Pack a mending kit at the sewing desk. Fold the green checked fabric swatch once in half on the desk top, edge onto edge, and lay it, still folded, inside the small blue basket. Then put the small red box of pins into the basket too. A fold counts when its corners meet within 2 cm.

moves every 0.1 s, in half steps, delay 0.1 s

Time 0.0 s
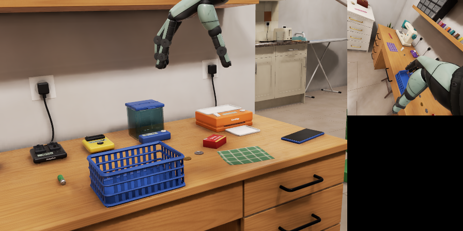C514 R509511403500600500404500529096t515488623i521606624m504606625r487607622e554474388

hold
R501502504t500503501i500497501m500496500r500496500
R503504509500502500500t500507501i500493501m500493500r500493500
R509512522500506500500t500510501i500490501m500490500r500490500
R518520537500512500500t500511500i500490500m500489500r500490500
R530534562499520499500t500510500i500490500m500489500r500489500
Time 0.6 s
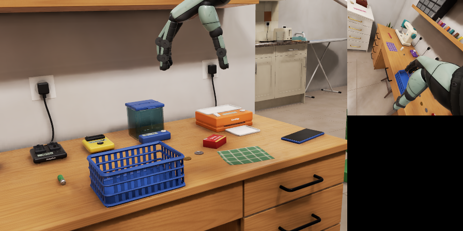C514 R510511404500600500405500531089t515495624i521598626m504600625r488600622e555475389

R541548582499526499500t500511500i500490500m500489500r500489500
R549556597499530499500t500511500i500489500m500489500r500489500
R553560601499532499500t500512500i500489500m500489500r500489500
R553558604500532497500t500511500i500489500m500489500r500490500
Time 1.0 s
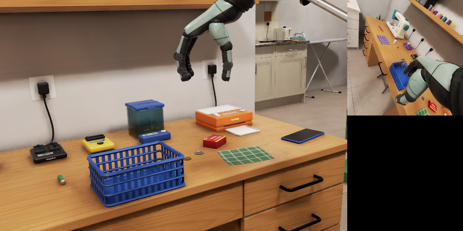C514 R517520418500600499410501544063t515508624i521585626m504586625r488586622e560482397

R553560604501532499500t500511499i500495499m500497499r500495500
R553560604501532499500t500498500i500499500m500499500r500499500
R553560604501532499500t500498500i500499500m500498500r500498500
R553558604500532497500t500502500i500498500m500499500
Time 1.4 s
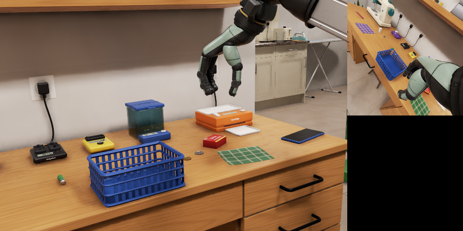C514 R527531437501600498421502561043t515519624i521576625m504578625r488577622e566491408

R551558602500532497500t501521496i500489498m500495499
R551558602499532499500t500501500i500499500m500499500
R551560602501532499500t500503500i500498500m500498500
R551562602501532499500t499490502i500505501m500501501
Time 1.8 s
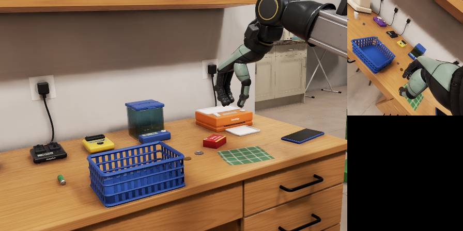C514 R537542456501600497435503576028t516529623i521570624m504574625r488575622e571499421

R550566601500530497500t500495501
R546574594500530497500
R541582585500532497500
R533588568501534499500
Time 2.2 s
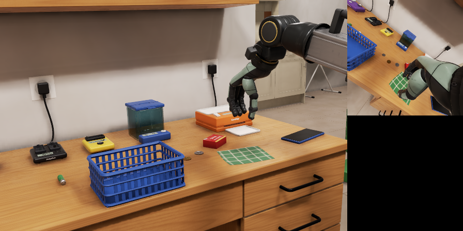C514 R546554474501600496451505587040t515519624i521574625m504575625r488575622e575509434

R524590549501534499500
R513578529501528499500
R504560513500520497500
R500536503
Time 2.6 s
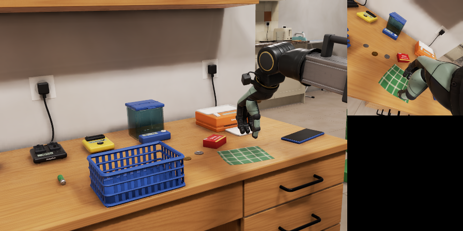C514 R551570484501600495470505595041t515519625i521575625m504575626r488575622e575522440

R499518499500504500500
R499504499500502500500
hold
hold
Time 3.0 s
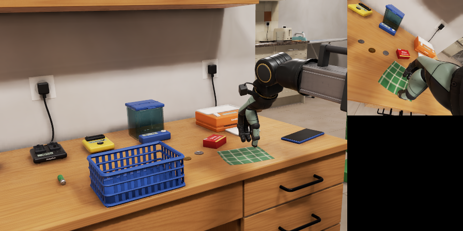C514 R552575485501600495475505597041t515519625i521575625m504575626r488575622e575526440

hold
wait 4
R499512499
R500528500
R500542500500502500500
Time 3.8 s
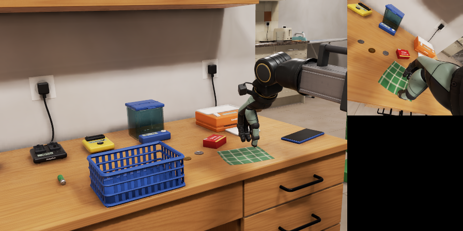C514 R551575485501600495475505597041t515519625i521575625m504575626r488575622e574526440

R501546501
R500540500
R500530500
R500524500
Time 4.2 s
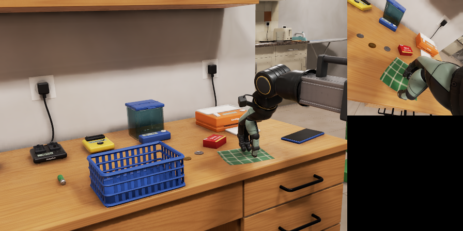C514 R552583485501600495476505597041t515519625i521575625m504575626r488575622e574532440

R500518500
R500512500
hold
hold
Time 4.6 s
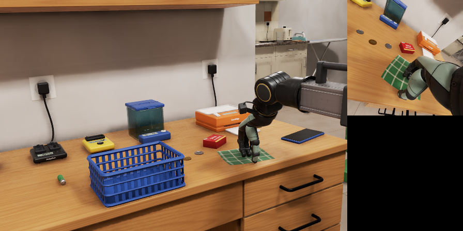C514 R552587485501600495476505597041t515519625i521574625m504575625r488575622e574535440

R495504486500492500500
R491504473500484500500
R489502461500478497500
R486502458502476496500
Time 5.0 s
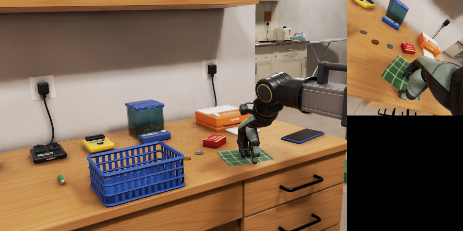C514 R551587483501600496472504596041t515519625i521575625m504575625r488575622e575536438

R485504454506474495500
R486506450513474499500
R495508456521480502500
R504510463531490507500
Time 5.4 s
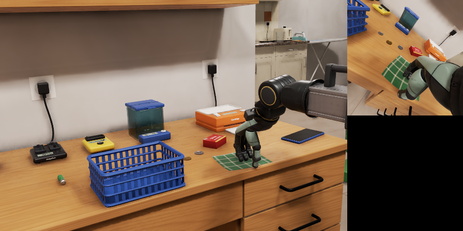C514 R549587475504600501457501590041t515519625i521576625m504575625r488575622e576536431

R511512471535498508500
R512514472536500510500
R511514476536502510500i500497500
R509512478536502510500
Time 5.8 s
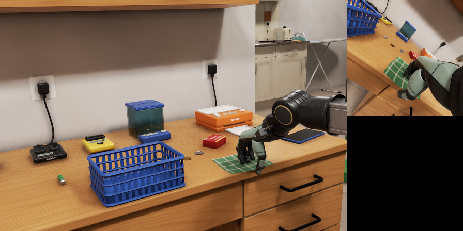C514 R550589470499598522454480587042t515519625i521577625m504575626r488575622e581543416

R508512482536504510500i500496500
R506512483538504511500
R502512487538504511500i500497500
R500510489534502510500
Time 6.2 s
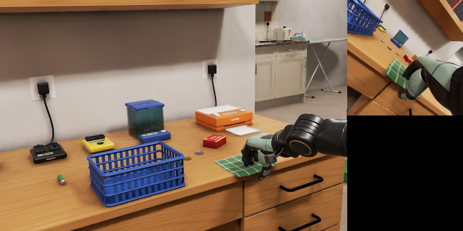C514 R552590468493589544459457580041t515519625i521575626m504575626r488575622e585552405

R496506493522500506500
R497504497
hold
Ri501499500
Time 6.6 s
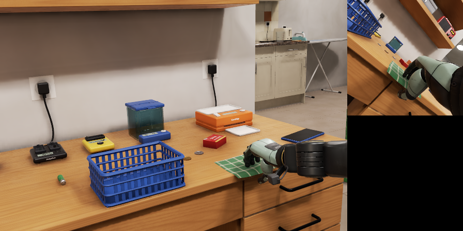C514 R552591467489581558462443573041t515519625i521574626m504575626r488575622e586559400

R500500500500500500500
Ri501500500
hold
hold
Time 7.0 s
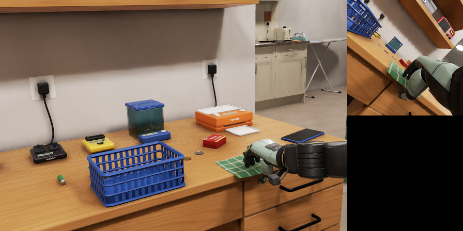C514 R552591467489581558462443573041t515519625i522574626m504575626r488575622e586559400

R499494501i499500500
R499486501t500499500i499501500r500501500
R498484504t500496500i499505500m500504500r500504500
R498488507t500499500i500501500m500501500r500501500
R495496515t500497500i500504500m500503500r500503500
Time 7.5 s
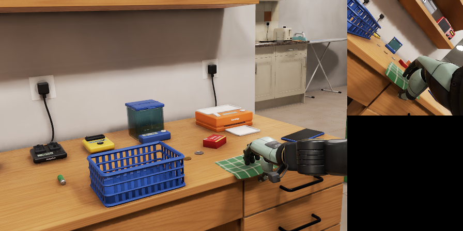C514 R552590467489581558462443573043t515518625i521575626m504576626r488577622e586558400

R494502522t500499500i500501500m500500499r500501500
R491504525t500496500i500504500m500504500r500504500
R492502524t500499500i500501500m500501500r500501500
R492500518t500497500i500503500m500504500r500503500
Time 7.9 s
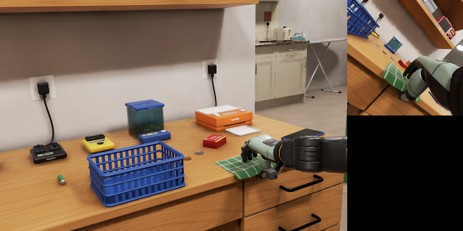C514 R551589470489581558462443573048t515515625i521578626m504578625r488579622e585558403

R495498510t500501500i500499500m500499500r500499500
R497494503m500499500
R500488497t500502500m500499500
R502486493t500504500i500496500m500496500r500496500
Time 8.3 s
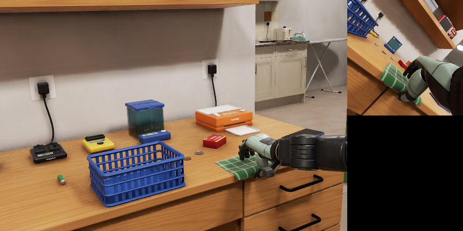C514 R550589472489581558462443573050t515514625i521579626m504580625r488580622e584558405

R503484492i500498500m500499500r500494500
R502486493t500501500r500499500
R503488494t500503500i500497500m500497500r500498500
R503490494t500505500i500494500m500495500r500496500
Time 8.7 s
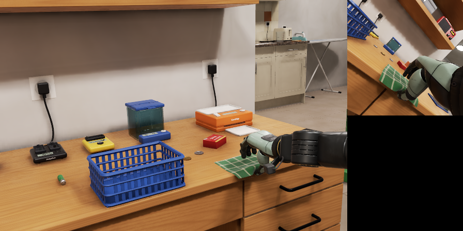C514 R550587471489581558462443573045t515517625i521577626m504578625r488575622e585556404

R503492494t500506500i500493500m500494500r500493500
R503496494t500505500i500494500m500493500
R502498493t500505500i500494500m500494500r500495500
R502500493t500508500i500494500m500495500r500495500
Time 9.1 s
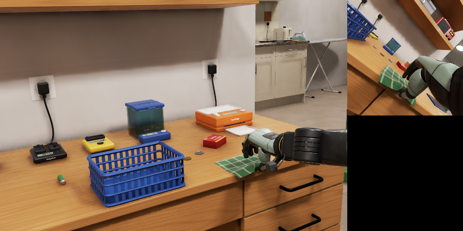C514 R551585470489581558462443573033t515522625i521570626m504571625r488570622e586555403

R502502493t500506500i500494500m500494500r500494500
R503504494t500505500i500494500m500495500r500495500
R503506494t500505500i500493500m500495500r500494500
R503508494t500505500i500493500m500495500r500494500
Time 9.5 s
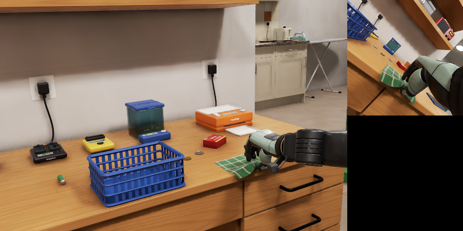C514 R552586469489581558462443573019t515529625i521562626m504564625r488564622e586555402

R502508493t500505500i500493500m500495500r500494500
R502506496t500505500i500493500m500495500r500494500
R500502497t500506500i500493499m500495500r500494500
Rt500506500i500492498m500495500r500494500
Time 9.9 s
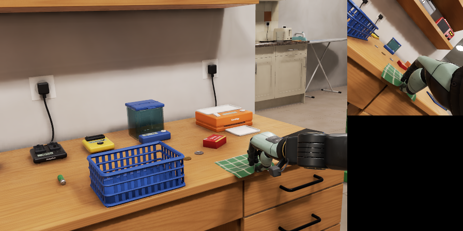C514 R552587468489581558462443573006t515535625i521555626m504558625r488557622e587556401

Rt500506499m500495500r500494500
Rt500508499m500495500r500494500
Rt500506499i500497499m500494499
Rt500504499m500494499
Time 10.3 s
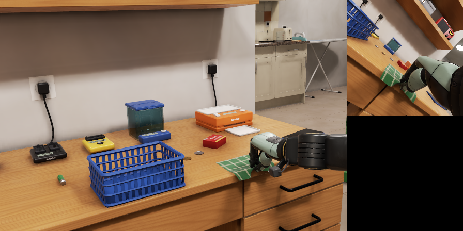C514 R552587467489581558462443573000t515537626i522551626m504553626r487549622e587556400

Rt500508497i499495498m500498498
Rt501513496i499492497m500498498
hold
Rm500499500
hold
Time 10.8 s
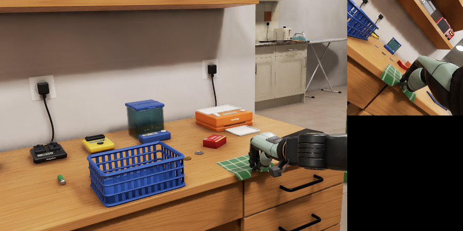C514 R552587468489581558462443573000t515539625i522552626m504549625r488547622e587556400

hold
R498490507489502494500
R495482513476502486500
R491474517465502483500
R488474517461500482500
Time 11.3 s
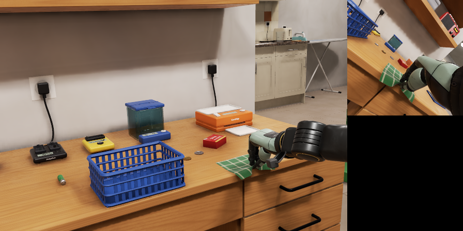C514 R552585469494586551460451578000t515539625i522552626m504549625r488547622e586552403

R487472518460500480500
R487474521460498480500
R486476524460498480500
R486478526460500480500
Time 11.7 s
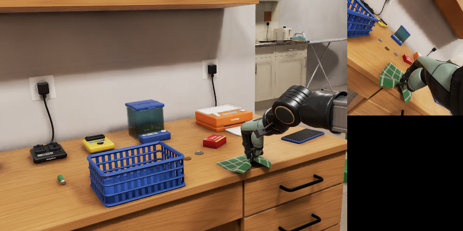C514 R551581471505596527456477587000t514539625i522552626m504549625r488547622e580540413

R483480529458500479500
R482484530458500479500
R482490530460500480500
R482496533460500480500
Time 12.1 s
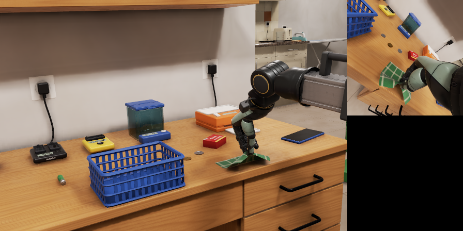C514 R548578475518598502454507589000t514539625i522552626m504549625r488547622e571529429

R483502535461500479500
R482506536461500479500
R480514535461500479500
R479522536460500480500
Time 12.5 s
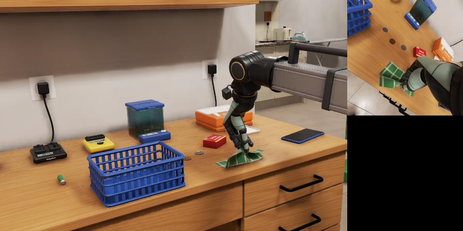C514 R546579481530593478457534584000t514540625i522552626m504549625r488547622e561524448

R480528535463500480500
R483528532464500482500
R489520521475500488500
Rt502510497
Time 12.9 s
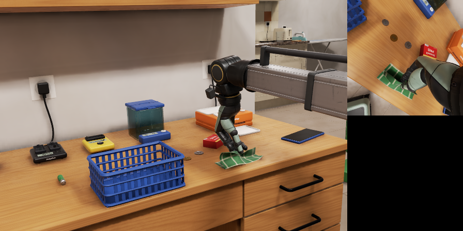C514 R543583486541581457463558573000t514540625i522552626m504549625r488547622e551527467

R499502501t502506498i498495498m500502500r500503500
Rt502497499i499504500m500509501r499511501
R500500500t502490499i499513500m500509499r500514500
Rt502489500m500513501
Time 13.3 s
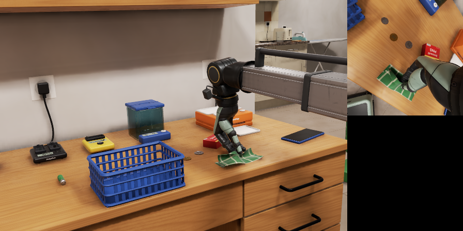C514 R543584486542579455463560571000t514540624i521554626m504554625r487553622e549528471

Rt501490500i500510499r501508499
Rt500496500i500503499m500506501r500505500
hold
Rr500502500
